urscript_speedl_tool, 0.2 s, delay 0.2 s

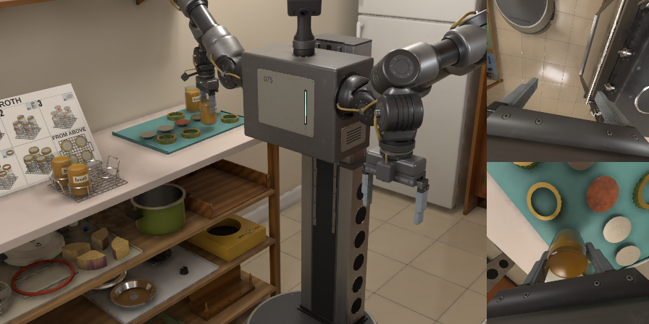R -163 703 2204, 0 100 0, -46 1 89, 67. L 287 572 1070, 0 100 0, 70 0 -71, 110. Base. Camera 801, -1 39 92, 100 4 0

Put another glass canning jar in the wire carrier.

speedl(in_tool([0.000, -0.002, -0.021, 0.00, 0.00, 0.00]), a=5) # right
rq_move(128) # right
speedl(in_tool([0.000, 0.000, 0.000, 0.00, 0.00, 0.00]), a=5) # left
rq_move(0) # left
set_base([0.000, 0.000, 0.00])
